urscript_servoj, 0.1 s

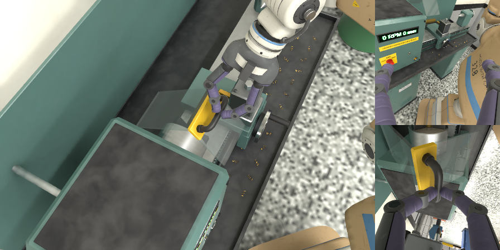R joints 170 -5 111 100 78 49 48, 332 -419 1336, 44 14 -89, -69 69 -23, 2, tips 0 -8 144, 0 11 147. L joints 96 54 -46 120 -52 41 -149, 292 92 1345, -6 -92 -39, -96 -6 28, 126, tips 0 75 146, 0 -74 147. Torso joints 565. Camera 469 -139 1900, -11 -43 -90, -96 29 -2
servoj([2.9616, -0.0959, 1.9368, 1.7403, 1.3551, 0.8626, 0.8407]) # right
rq_move(250) # right
set_thumb([0.000, -0.008, 0.144]) # right
set_index([0.000, 0.011, 0.147]) # right
servoj([1.6692, 0.9359, -0.8099, 2.0891, -0.9145, 0.7096, -2.5999]) # left
rq_move(0) # left
set_thumb([0.000, 0.075, 0.146]) # left
set_index([0.000, -0.074, 0.147]) # left
set_torso([0.565])

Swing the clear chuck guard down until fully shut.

servoj([2.9245, -0.1619, 1.8558, 2.0005, 1.3071, 0.7716, 0.6178]) # right
rq_move(255) # right
set_thumb([0.000, -0.007, 0.144]) # right
set_index([0.000, 0.002, 0.143]) # right
servoj([1.6681, 0.9366, -0.8099, 2.0907, -0.9138, 0.7078, -2.5998]) # left
